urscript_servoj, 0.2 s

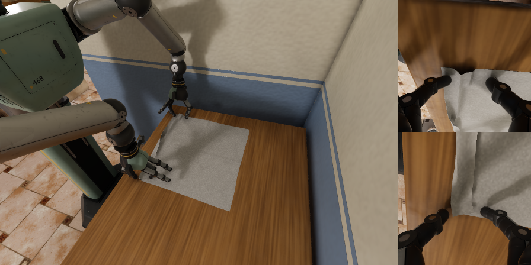R joints 96 26 -116 111 -66 -4 157, 449 -110 23, 1 0 -100, 96 29 1, 44, tips 0 -32 145, 23 102 129, 0 30 146, -23 103 129. L joints 111 -13 142 115 57 1 -3, 439 260 17, 2 -30 -95, 100 0 2, 48, tips 0 40 144, 23 -102 129, 0 -26 144, -23 -100 132. Torso joints 715. Camera 809 -389 641, -27 64 -72, 94 33 -6
servoj([1.6757, 0.4529, -2.0282, 1.9442, -1.1519, -0.0700, 2.7316]) # right
rq_move(165) # right
set_thumb([0.000, -0.032, 0.145]) # right
set_index([0.023, 0.102, 0.129]) # right
set_middle([0.000, 0.030, 0.146]) # right
set_ring([-0.023, 0.103, 0.129]) # right
servoj([1.9364, -0.2328, 2.4818, 2.0083, 0.9999, 0.0113, -0.0456]) # left
rq_move(157) # left
set_thumb([0.000, 0.040, 0.144]) # left
set_index([0.023, -0.102, 0.129]) # left
set_middle([0.000, -0.026, 0.144]) # left
set_ring([-0.023, -0.100, 0.132]) # left
set_torso([0.715])

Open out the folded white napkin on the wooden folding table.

servoj([1.6742, 0.4528, -2.0272, 1.9490, -1.1530, -0.0721, 2.7360]) # right
set_middle([0.000, 0.031, 0.146]) # right
servoj([1.9329, -0.2334, 2.4822, 2.0210, 1.0005, -0.0009, -0.0571]) # left
rq_move(222) # left
set_thumb([0.000, 0.022, 0.142]) # left
set_index([0.023, -0.096, 0.134]) # left
set_middle([0.000, -0.010, 0.141]) # left
set_ring([-0.023, -0.094, 0.136]) # left
